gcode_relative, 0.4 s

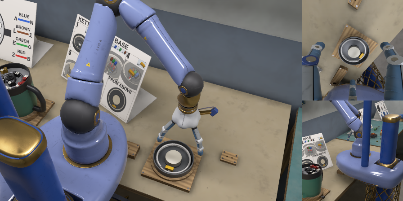R 256 -258 161, 0 0 -100, -100 -9 0, 142, tips 0 -82 146, 71 41 146, -71 41 146. Base. Camera -423 -467 1117, 60 30 -74, 45 -89 1

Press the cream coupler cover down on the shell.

G91 G1 X6.0 Y-5.0 Z11.2
